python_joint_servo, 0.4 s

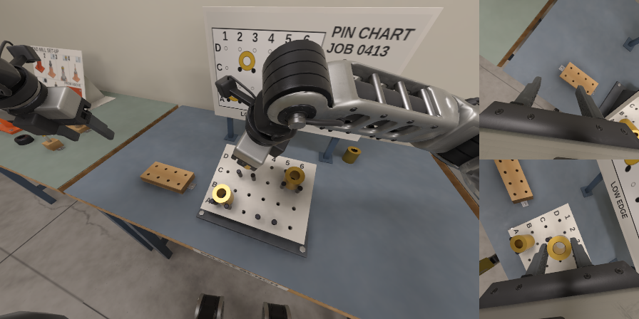R joints 87 20 -74 123 -115 96 28, 391 19 196, 47 22 -85, 84 -39 36, 43. L joints 80 89 -58 126 -97 90 46, 388 381 219, 43 8 -90, 18 -98 0, 68. Torso joints 377. Base. Head 6 44. Camera 122 9 433, 71 7 -70, 10 -99 0
right.servo_j([1.523, 0.344, -1.292, 2.138, -2.005, 1.671, 0.491])
right.gripper.move(0.043)
left.servo_j([1.395, 1.558, -1.020, 2.201, -1.686, 1.564, 0.802])
left.gripper.move(0.068)
torso.move(0.377)
base.move(0.000, 0.000, 0.000)
head.move(0.104, 0.770)

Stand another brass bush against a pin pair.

right.servo_j([1.510, 0.343, -1.308, 2.142, -2.032, 1.656, 0.487])
right.gripper.move(0.033)
left.servo_j([1.395, 1.560, -1.021, 2.202, -1.685, 1.562, 0.801])
head.move(0.106, 0.767)
